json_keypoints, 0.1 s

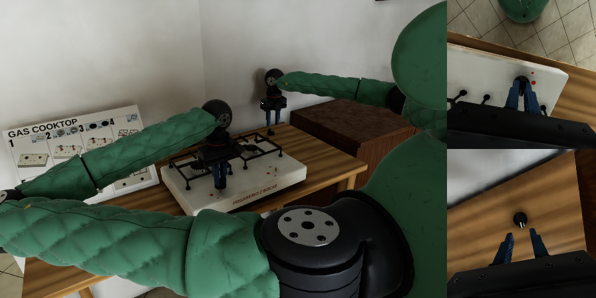R 957 -205 866, 0 0 -100, -3 -100 0, 34. L 548 207 915, 0 0 -100, -16 99 0, 11. Camera -139 432 1408, 83 -29 -47, -35 -93 -5
{"right": {"points": [957.2, -204.6, 985.6, 958.2, -177.8, 865.6, 956.4, -231.3, 865.6]}, "left": {"points": [547.7, 207.3, 1035.1, 545.6, 222.4, 915.1, 550.5, 191.5, 915.2]}}

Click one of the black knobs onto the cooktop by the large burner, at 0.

{"right": {"points": [957.2, -204.9, 985.6, 958.3, -177.9, 865.6, 956.4, -231.4, 865.5]}, "left": {"points": [547.4, 208.0, 1031.0, 546.2, 217.5, 911.0, 549.3, 197.7, 911.1]}}
